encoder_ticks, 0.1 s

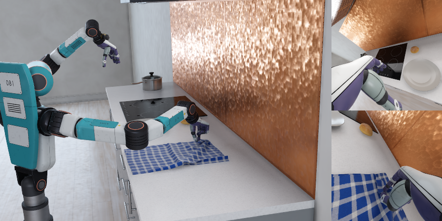R joints 67 76 -50 74 80 -59 0, 581 -570 951, 5 -1 -100, 100 -7 5, 0, tips 16 36 118, 17 55 120, 6 34 83, -8 31 75, -17 31 67. L joints 128 4 -70 61 76 -105 54, 560 -54 1314, 0 0 -100, -100 0 0, 93, tips 15 10 122, 21 -103 119, 4 -105 123, -13 -106 119, -28 -102 98. Torso joints 334. Camera -1073 -1524 1615, 79 55 -26, 56 -83 -5
2808,2907,1474,2894,2961,1377,2044,0,16,36,118,17,55,120,6,34,83,-8,31,75,-17,31,67,3508,2095,1252,2737,2914,856,2661,93,15,10,122,21,-103,119,4,-105,123,-13,-106,119,-28,-102,98,334

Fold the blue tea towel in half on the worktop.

2787,2896,1472,2884,2970,1405,2028,5,15,27,122,15,69,123,6,36,87,-8,32,78,-17,32,69,3508,2095,1252,2738,2914,855,2662,93,15,10,122,21,-103,119,4,-105,123,-13,-106,119,-28,-102,98,334
